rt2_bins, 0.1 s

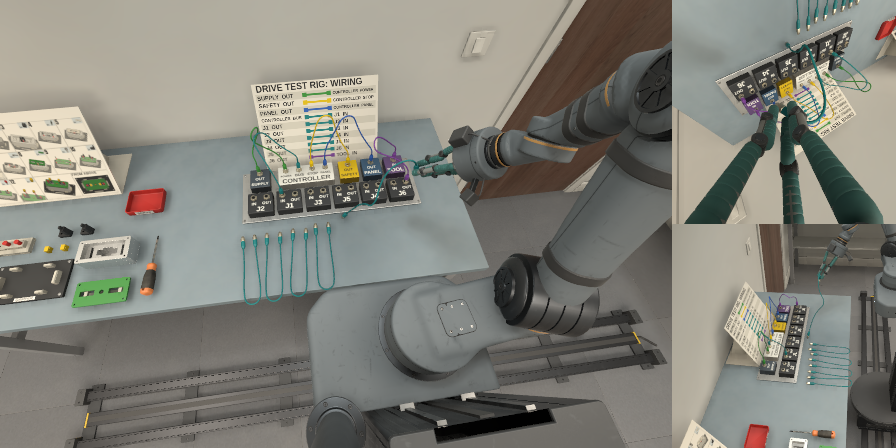R 439 -118 312, 47 39 -79, -48 86 14, 17. Base. Head -8 62. Camera 4 160 907, 46 -7 -88, -14 -99 0

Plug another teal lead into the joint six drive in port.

0 128 111 127 131 130 119 255 128 128 128 128 128
